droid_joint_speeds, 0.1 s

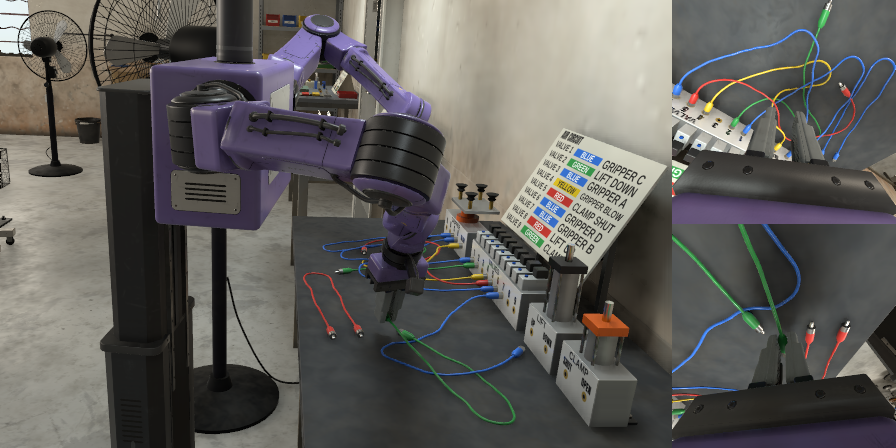R joints 94 33 60 120 -76 -59 -18, 338 -33 52, -13 25 -96, -89 -45 0, 11. L joints 162 63 7 134 -63 -74 107, 378 309 164, 6 4 -100, -60 80 0, 23. Torso joints 833. Base. Camera 305 -1079 541, -6 95 -30, 100 8 5

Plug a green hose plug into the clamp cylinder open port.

[0.19, 0.28, -0.10, 0.16, -0.07, 0.08, 0.49, 1.00, 0.03, 0.01, -0.02, 0.01, 0.00, -0.01, 0.00, 0.75, -0.002, 0.000, 0.000, 0.00]
